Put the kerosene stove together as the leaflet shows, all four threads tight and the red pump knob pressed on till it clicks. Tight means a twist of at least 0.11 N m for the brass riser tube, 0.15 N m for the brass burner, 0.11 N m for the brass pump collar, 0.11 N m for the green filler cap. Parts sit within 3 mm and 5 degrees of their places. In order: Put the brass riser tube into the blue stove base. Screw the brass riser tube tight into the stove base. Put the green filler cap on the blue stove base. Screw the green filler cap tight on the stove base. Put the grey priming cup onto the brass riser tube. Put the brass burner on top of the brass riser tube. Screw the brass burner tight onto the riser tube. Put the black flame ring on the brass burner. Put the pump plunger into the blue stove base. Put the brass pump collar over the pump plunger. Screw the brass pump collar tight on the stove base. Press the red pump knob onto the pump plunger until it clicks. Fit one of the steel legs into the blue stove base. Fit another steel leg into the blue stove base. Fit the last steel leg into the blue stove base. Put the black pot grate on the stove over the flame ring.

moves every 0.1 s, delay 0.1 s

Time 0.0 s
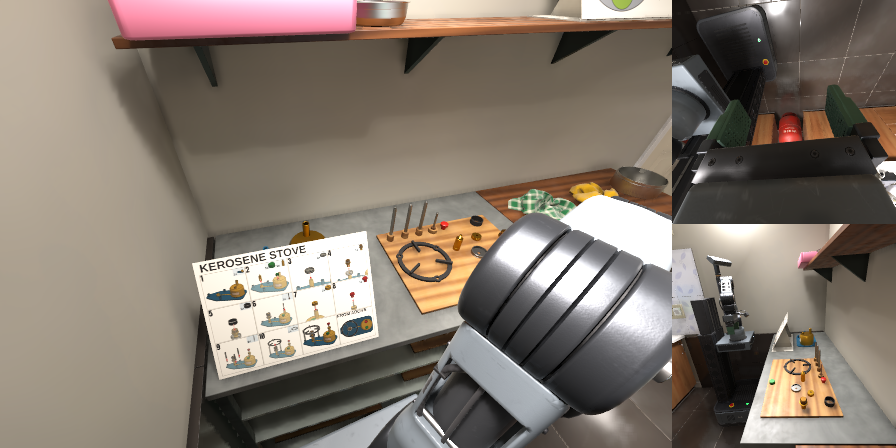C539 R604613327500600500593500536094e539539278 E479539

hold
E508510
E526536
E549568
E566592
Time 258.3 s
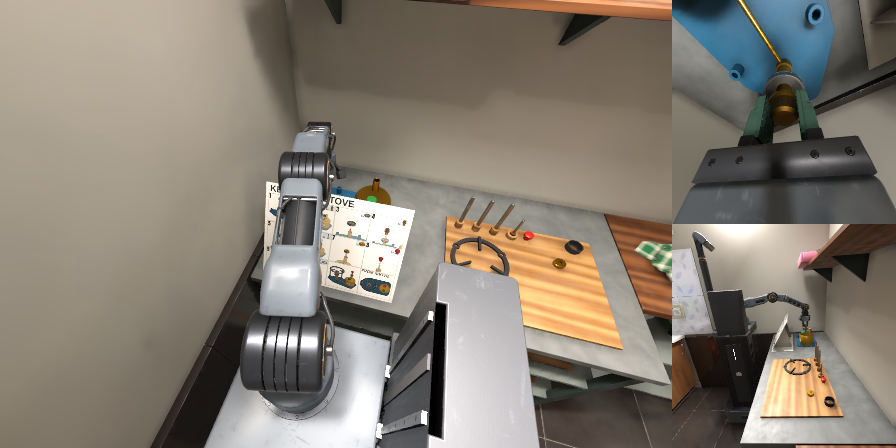C552 R489675435500600500426500433030e486596356 E425552

R499499500500539500500
R499499501501533500500
R499498501501523500500
R499498501500512500500
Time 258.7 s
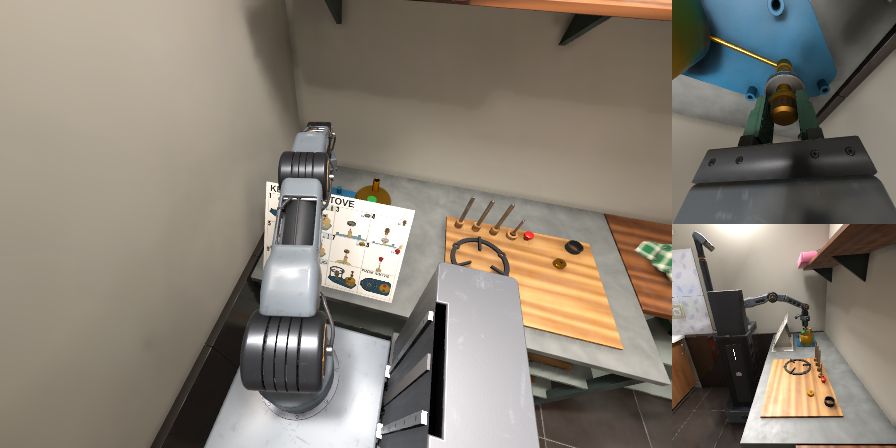C552 R489675435500600500402500479030e486595356 E425552

hold
hold
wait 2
R499498501501500500515
R499498501501500500514
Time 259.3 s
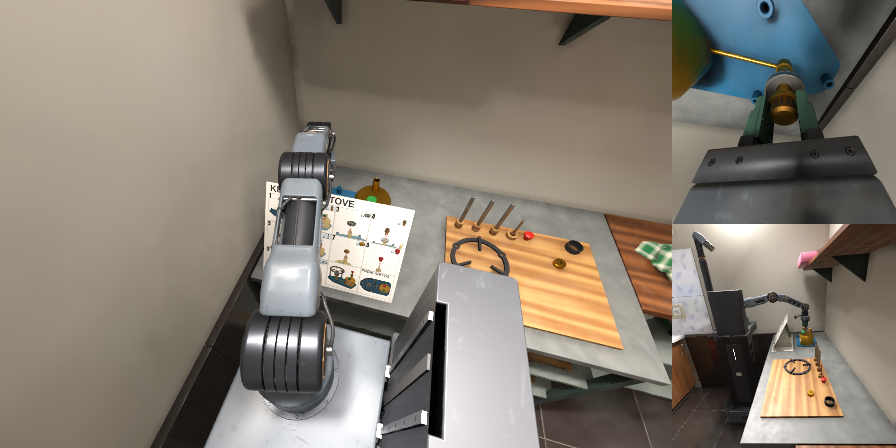C552 R489675435500600499401500486030e486595356 E425552

hold
R499498501500499500500
hold
hold
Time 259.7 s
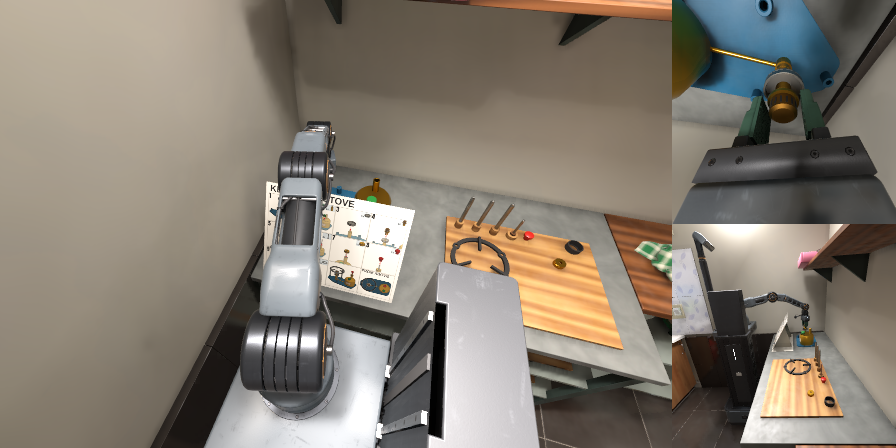C552 R489675435500600500401500486044e486596356 E425552

R501501500500494500500
R501500499500485500500
R500500499500473500500
R500500500500461500500
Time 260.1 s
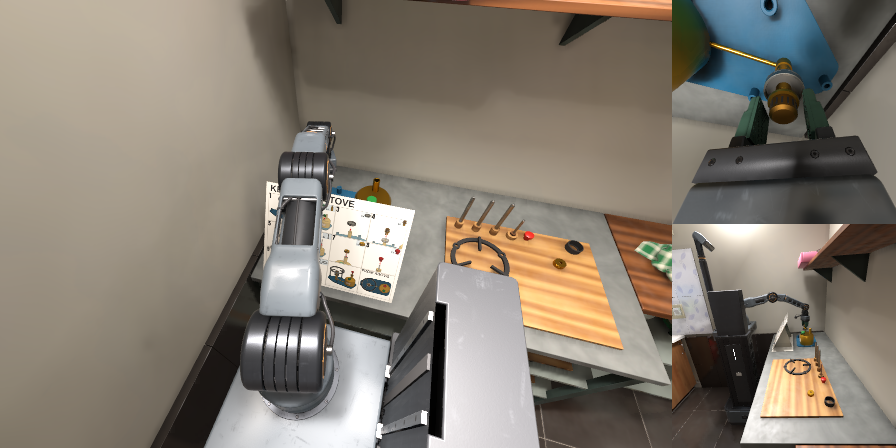C552 R489675435500600500404500470044e486595356 E425552

R500500500500454500500
R500500500500452500500
R500500500500453500500
R500500500500453500500
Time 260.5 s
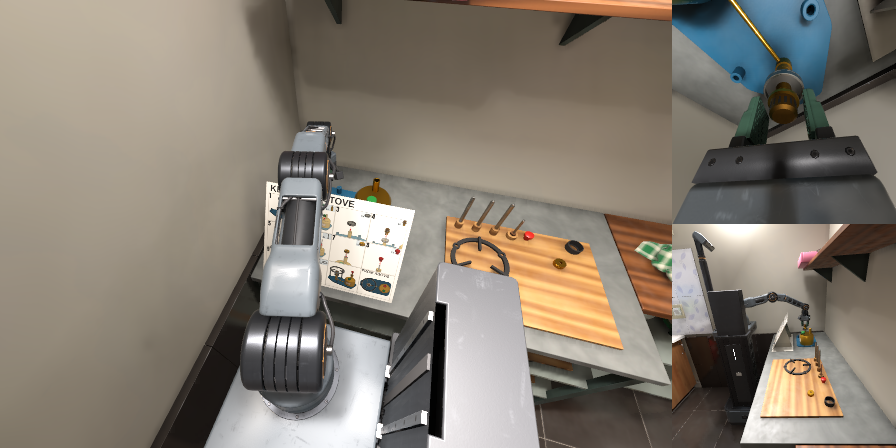C552 R489675435500600500445500416044e486595356 E425552

R501500500500453500500
R501500500500452500500
R500500500500452500500
R500500500499452500500
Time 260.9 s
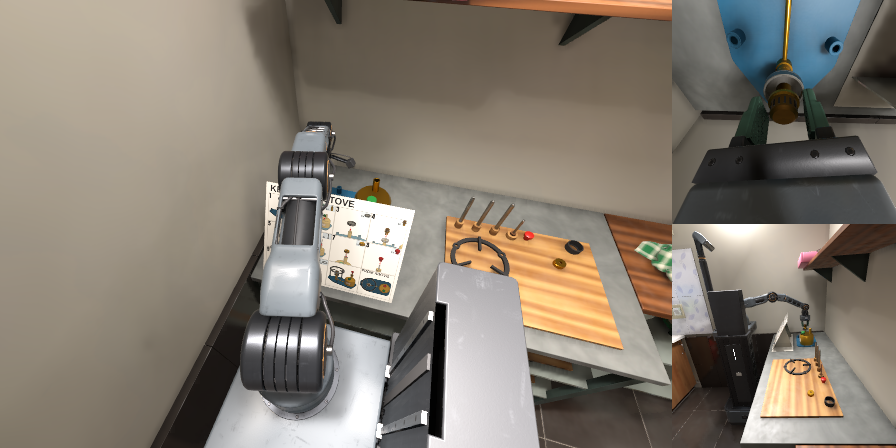C552 R490675435500600500514500401044e486595356 E425552

R500500500499452500500
R500500500500452500500
R500500500500453500500
R500499500500452500500
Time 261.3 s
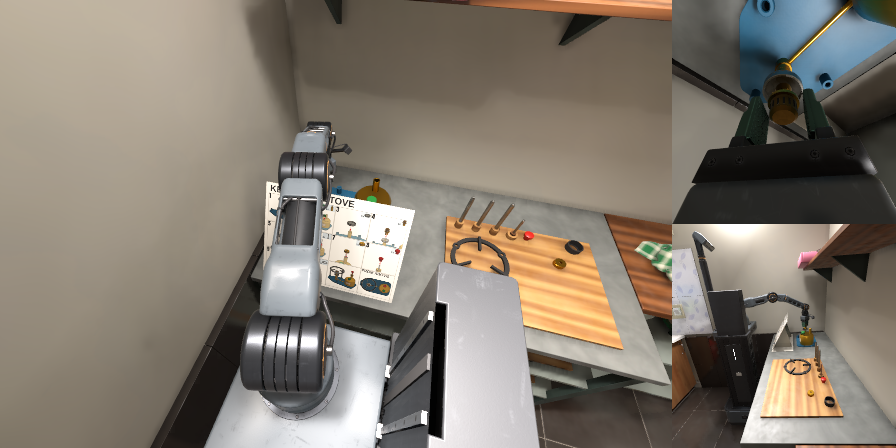C552 R490675435500600500576500436044e486596356 E425552

R500500500500452500500
R500500500500452500500
R499500500500452500500
R499499500500453500500
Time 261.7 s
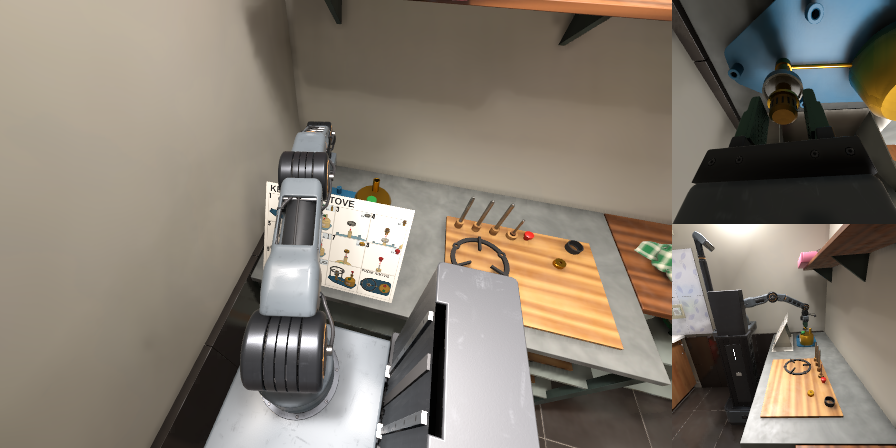C552 R490675436500600500600500503044e486595356 E425552

R500499499500453500500
R500500499499453500500
R500500500499452500500
R500500500500452500500
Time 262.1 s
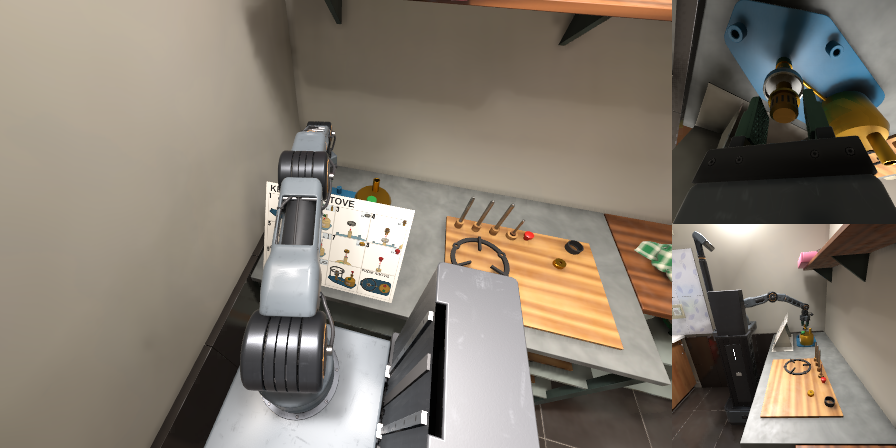C552 R489675435500600499573500569044e486596356 E425552

R500499500500458500500
R500499500500467500500
R500500501500479500500
hold
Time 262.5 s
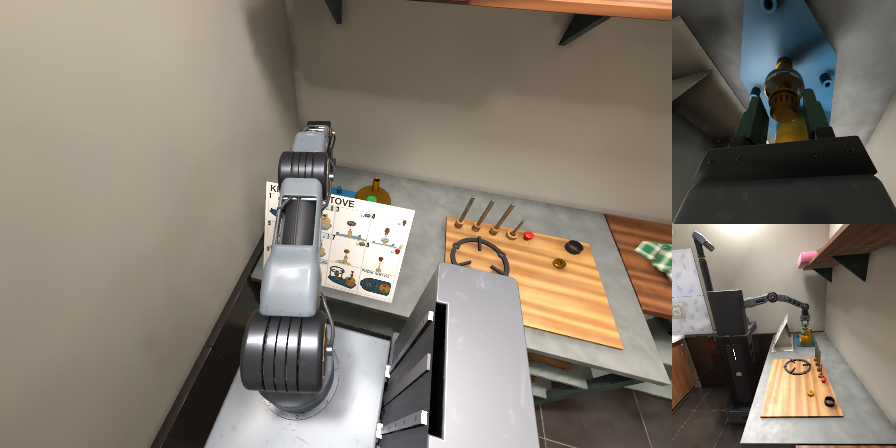C552 R489675435500600500524500597044e486596356 E425552

hold
R500500500500500500500
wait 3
R500500500500500500494
hold
hold
